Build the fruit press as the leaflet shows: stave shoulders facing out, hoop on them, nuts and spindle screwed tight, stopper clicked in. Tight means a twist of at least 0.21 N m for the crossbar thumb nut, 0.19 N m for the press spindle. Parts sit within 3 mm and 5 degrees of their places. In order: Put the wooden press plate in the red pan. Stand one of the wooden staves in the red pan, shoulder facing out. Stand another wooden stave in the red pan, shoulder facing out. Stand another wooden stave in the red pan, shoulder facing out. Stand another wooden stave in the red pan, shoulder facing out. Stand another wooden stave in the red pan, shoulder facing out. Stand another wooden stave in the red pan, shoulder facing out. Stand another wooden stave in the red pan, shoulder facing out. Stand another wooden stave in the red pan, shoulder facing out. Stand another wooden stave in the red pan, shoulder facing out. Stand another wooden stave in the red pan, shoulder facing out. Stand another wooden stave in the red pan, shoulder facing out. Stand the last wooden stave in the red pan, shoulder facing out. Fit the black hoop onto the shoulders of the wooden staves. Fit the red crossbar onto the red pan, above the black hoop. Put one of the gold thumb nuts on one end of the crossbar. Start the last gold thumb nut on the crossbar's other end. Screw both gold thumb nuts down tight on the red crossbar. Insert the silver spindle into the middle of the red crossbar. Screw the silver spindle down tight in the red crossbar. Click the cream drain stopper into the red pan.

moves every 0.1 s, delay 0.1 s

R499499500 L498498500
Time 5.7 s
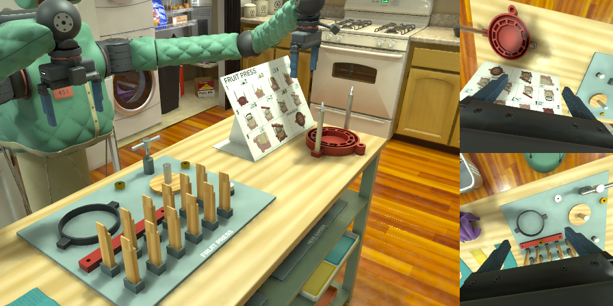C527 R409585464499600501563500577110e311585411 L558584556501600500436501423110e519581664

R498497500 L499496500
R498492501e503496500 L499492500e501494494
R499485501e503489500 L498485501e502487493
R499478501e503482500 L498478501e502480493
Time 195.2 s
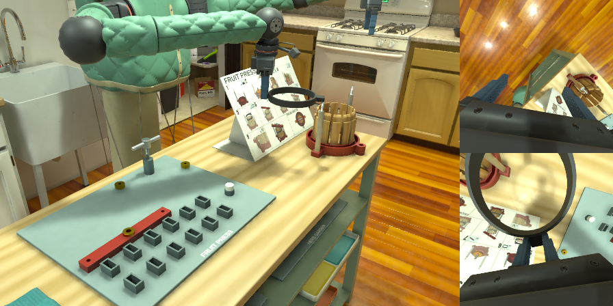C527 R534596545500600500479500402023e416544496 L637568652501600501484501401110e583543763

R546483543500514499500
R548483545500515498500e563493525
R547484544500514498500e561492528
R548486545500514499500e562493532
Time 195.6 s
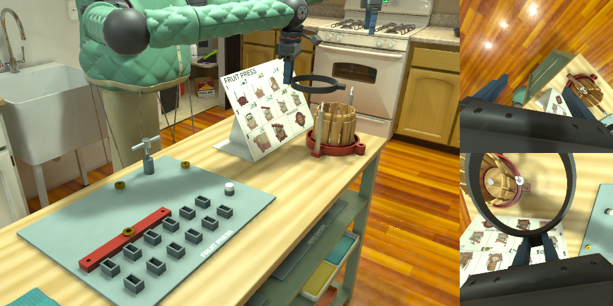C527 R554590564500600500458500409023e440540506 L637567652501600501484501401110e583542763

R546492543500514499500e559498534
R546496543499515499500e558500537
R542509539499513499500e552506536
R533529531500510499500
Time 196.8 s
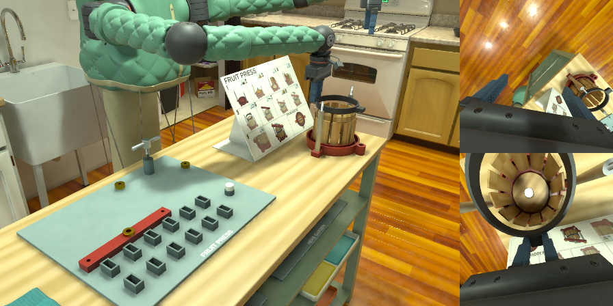C527 R579617587501600499436500423023e467553524 L637567652501600500484501401110e583542763

hold
hold
hold
R497498499
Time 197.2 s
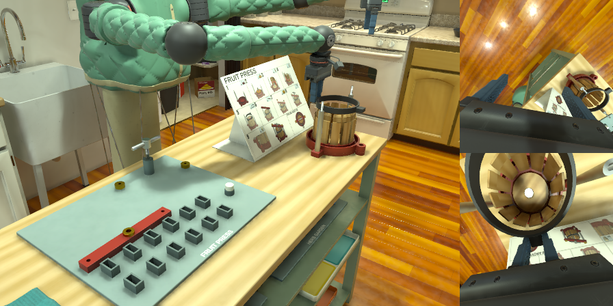C527 R579617586501600499436500423023e467553523 L637568652501600501484501401110e583542763

R496498498
hold
hold
hold
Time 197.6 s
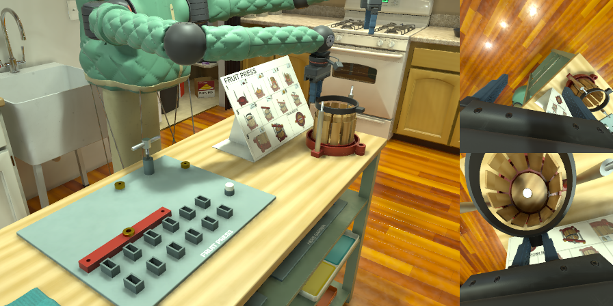C527 R578617586501600499436500423023e467553523 L637568652501600501484501401110e583542763

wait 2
R498499501
R498501500
R499502500
R499503499
R499503500
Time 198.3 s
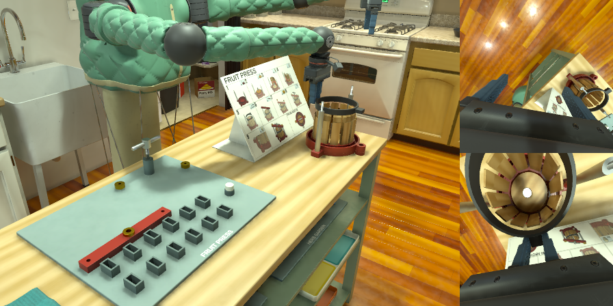C527 R579618586501600499436500423023e467553523 L637568652501600501484501401110e583542763

R498503500
R498503500
R498503500
R499503500
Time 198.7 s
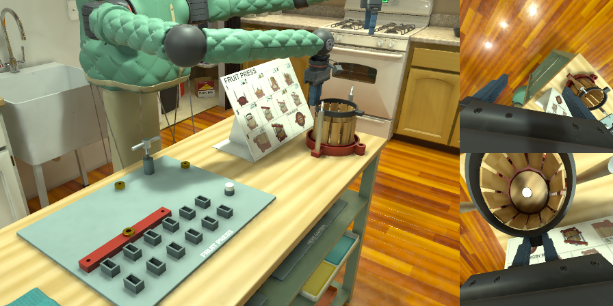C527 R578620586501600499436500423023e467555523 L637568652501600501484501401110e583542763

R499503500
R499503500
R498503500
R498503500
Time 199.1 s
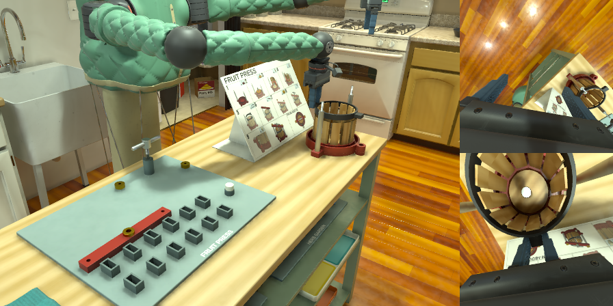C527 R578623586501600499436500423023e467556523 L637568652501600501484501401110e583542763

R498503500
R499502500
hold
hold
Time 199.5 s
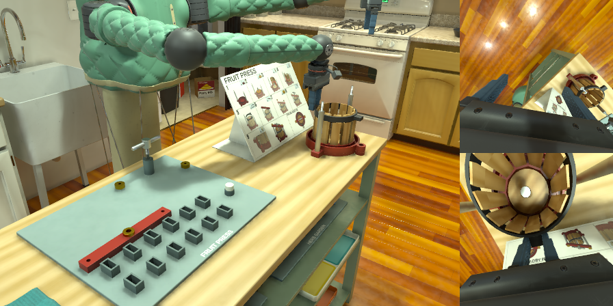C527 R578624586501600499436500423023e467557523 L637568652501600501484501401110e583542763

hold
hold
hold
R499499501
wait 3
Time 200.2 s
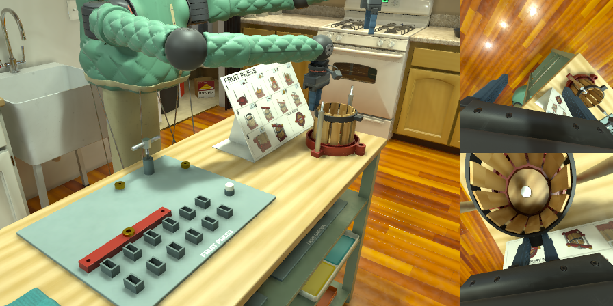C527 R578624586501600499436500423023e467557523 L637567652501600501484501401110e583542763

R499499500500500500527
hold
hold
hold
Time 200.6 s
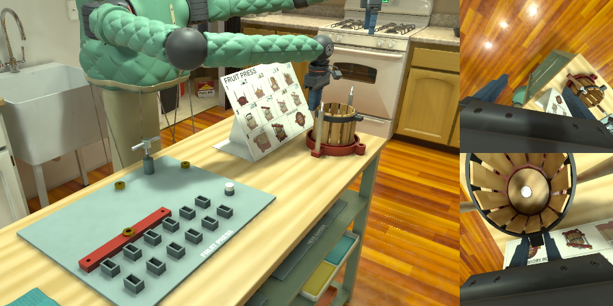C527 R579625586500600499436499423049e467557523 L637568652501600501484501401110e583542763

R498493500
R498481500
R497465499
R494450496500499500500
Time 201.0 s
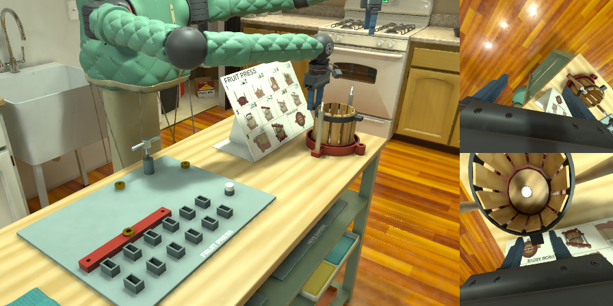C527 R579620586501600499436500423050e467553523 L637568652501600501484501401110e583542763

R485448487500496500500
R472458471500491500500
R460476457500487500500
R455490450501485500500e456497471
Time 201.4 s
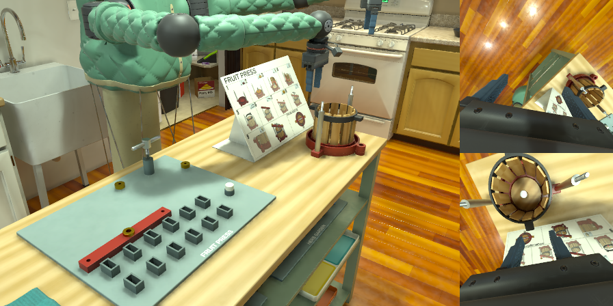C527 R571602579501600499443499418050e455545515 L637568652501600500484501401110e583542763

R452499449501485500500e454503472
R452505450500485501500
R454508453500485501500
R456510453500485500500
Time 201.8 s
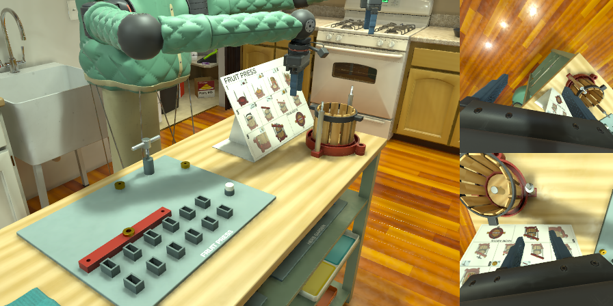C527 R552603558501600499462500408050e433546502 L637567652501600501484501401110e583542763

R455509451500484500500
R455508451500484500500e453506485
R454508449500485501500
R454508451500485500500
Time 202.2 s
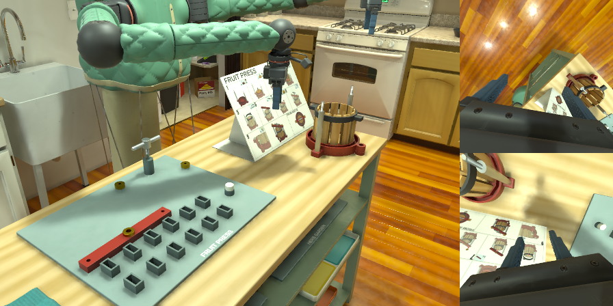C527 R534607538502600500484500401050e410549494 L637568652501600501484501401110e583542763

R454508452500485500500
R453509451500485500500
R453509450500485501500e455505496
R453509452500485501500e456504498 Le503504491
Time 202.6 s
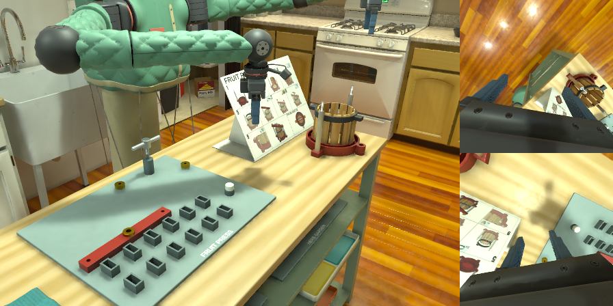C527 R515611517501600500506500400050e387551491 L637567652501600501484501401110e583543763

R455508453500485500500e458506499
R454509452500485500500e459507500
R454509452499485500500e461505502
R453509451499485500500e462505504
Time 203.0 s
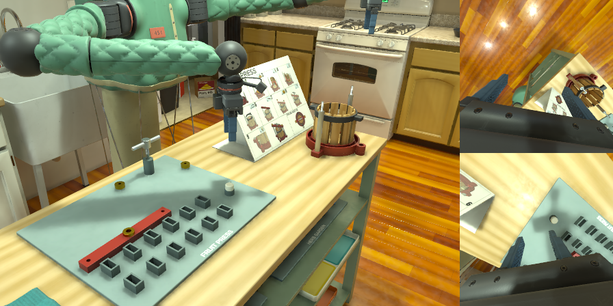C527 R497615498501600501527500404050e366553491 L637567652501600500484501401110e583543763

R454508451500485500500e466503504
R453509451500485500500
R455508452500485500500
R456507453500485500500
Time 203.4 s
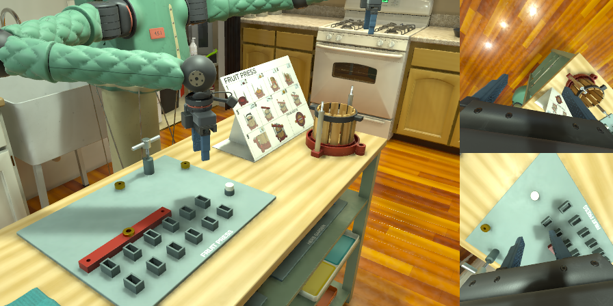C527 R477619477501600501548500412050e349554494 L637567652501600501484501401110e583543763

R456509453499485500500
R454510452499484500500e481501505
R455511454500485500500
R456514454500485500500
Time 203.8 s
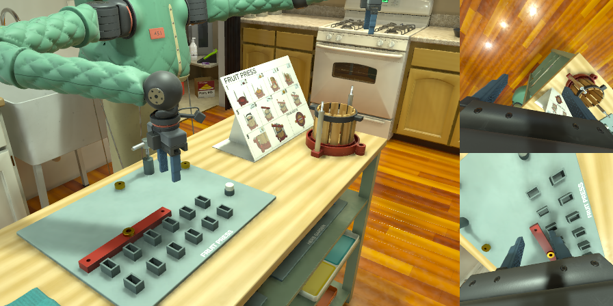C527 R459624457501600501566500425050e338555497 L637567652501600501484501401110e583543763

R460521457499486500500
R464530461499487501500
R473534471499490501500
R483531483
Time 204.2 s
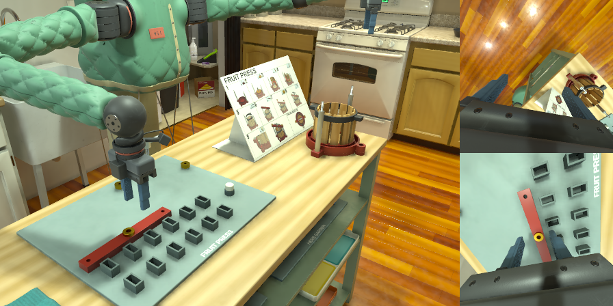C527 R443634439500600501579500439050e333558498 L637567652501600501484501401110e584543763

R492522493499498500500
R498510500
R500501502
hold
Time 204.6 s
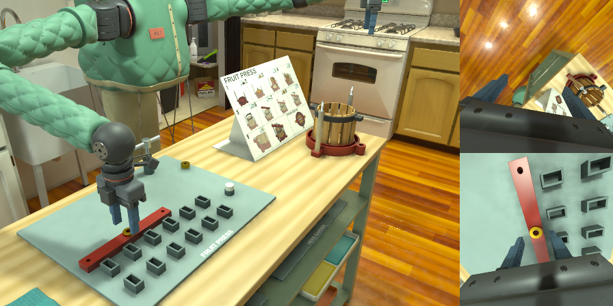C527 R440642436500600501581500441050e333560499 L637567651501600501484501401110e583543763

hold
hold
hold
R501498502
hold
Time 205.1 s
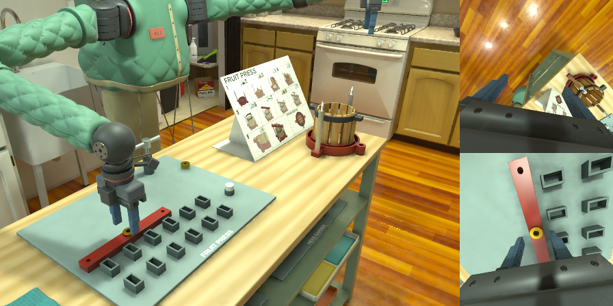C527 R440643436500600500581500441050e334560498 L637567651501600501484501401110e583543763

R501497502
hold
hold
R500508502
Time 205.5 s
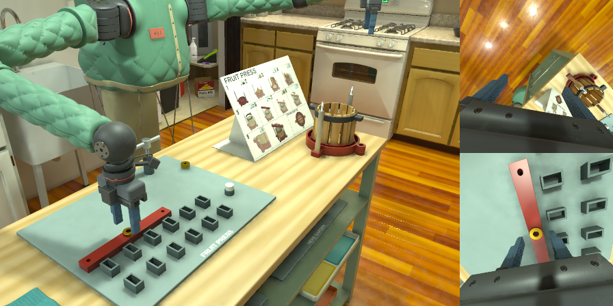C527 R441642436500600500581500441050e334560498 L637567652501600501484501401110e583543763

R500517502
R500521502e513506496
R500517501e514503495
R499509501
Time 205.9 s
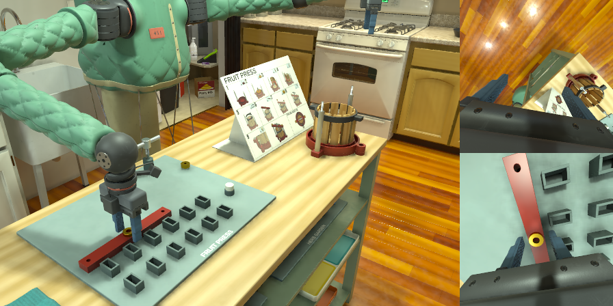C527 R441650436500600501581500441050e336561498 L637567651501600501484501401110e583543763

hold
hold
R500498502
R500499502500500500460
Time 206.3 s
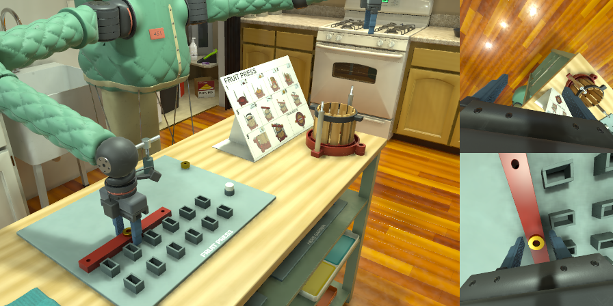C527 R441651436500600500581500441050e335561498 L637567652501600501484501401110e583543763

R500498501500499500460
R500498501500500500460
R500498501500500500469
R499496501
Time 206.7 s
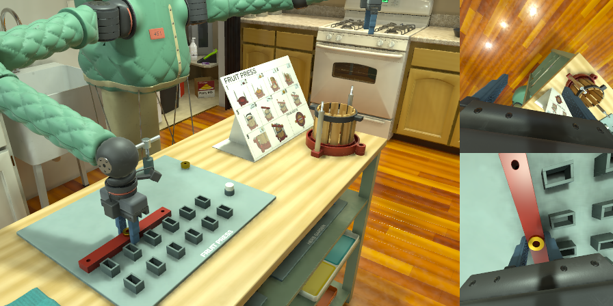C527 R441651436500600501581500442032e336561498 L637567651501600501484501401110e584543763

R499485501
R500470501
R502452502
R504440505
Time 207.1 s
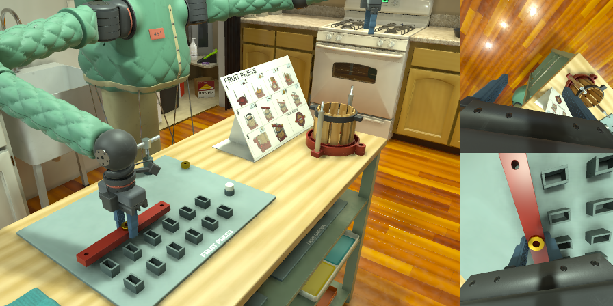C527 R441642436500600501581500442032e333559498 L637567651501600501484501401110e583543763

R514439514
R526444524
R537456533500500500500e524490491
R542465538e528491490
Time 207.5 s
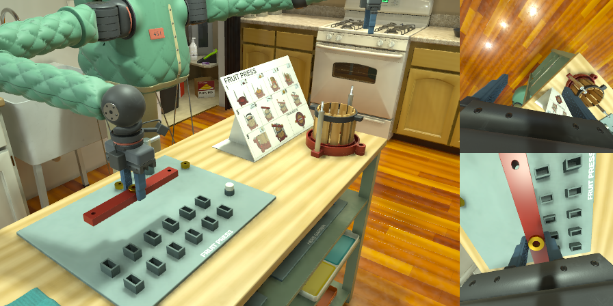C527 R450620445500600500581500441032e335554498 L637567652501600501484501401110e583543763

R546473542500501500500e533493490
R548477544e537496489
R549479544e541496489
R547481543e542496490
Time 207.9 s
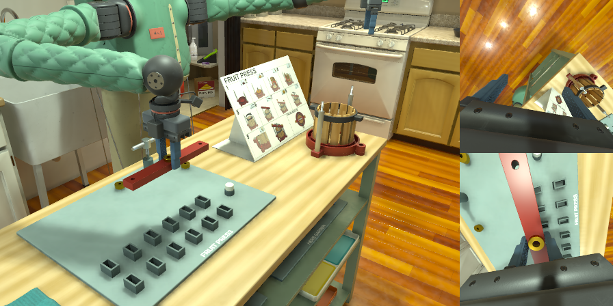C527 R469611462500600500580500440032e346552494 L637567651501600501484501401110e583543763

R547482544e546496490
R547483544500501500500e546495492
R549482545
R548483544
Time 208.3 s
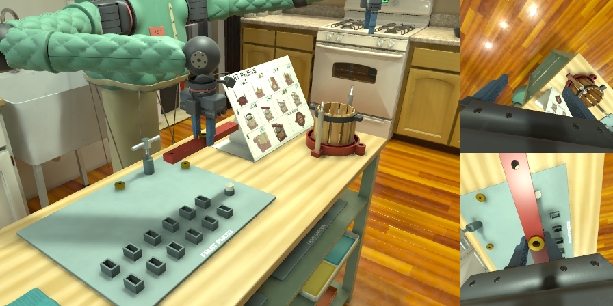C527 R489605480500600500580500440032e362549492 L637568652501600501484501401110e583543763

R549479543
R547482543500501499500e555493498
R547482544e555494500 Le503499492
R547481543e559492502
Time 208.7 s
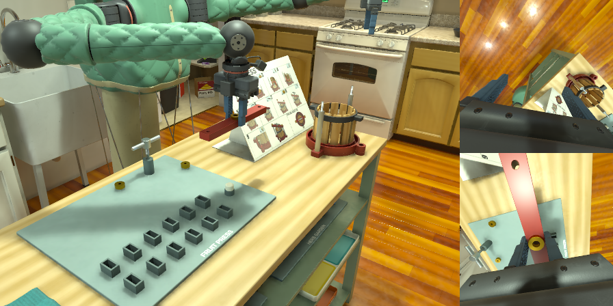C527 R509598498500600500579500439032e382546491 L637568652501600501484501401110e583543763

R547482543e558493504
R546483542e560493507
R547482543501501500500
R547482543
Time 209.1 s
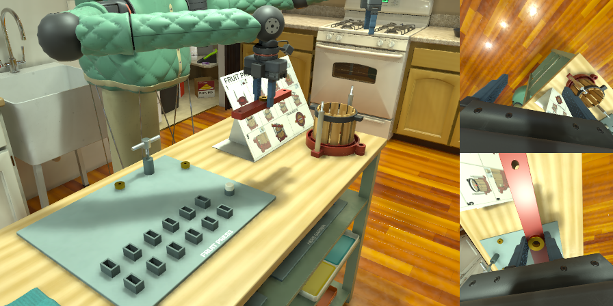C527 R529592516500600500579500438032e403542493 L637568652501600501484501401110e583543763

R548482544
R547482542
R545482541e560492521
R545482542500501499500e560491524
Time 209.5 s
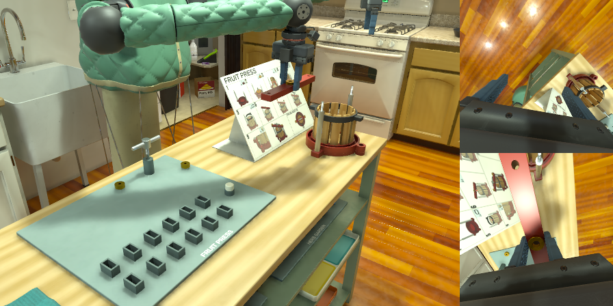C527 R549586533500600501578501438032e426539500 L637568652501600501484501401110e583543763

R546482543e560492527
R547483543e560494530
R546483543
R546484543500501499500
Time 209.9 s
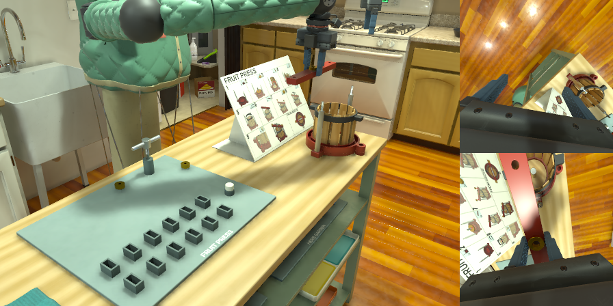C527 R569580552500600501578501437032e448534511 L637568652501600501484501401110e583542763

R546489543
R546496542
R543511540
R535527532
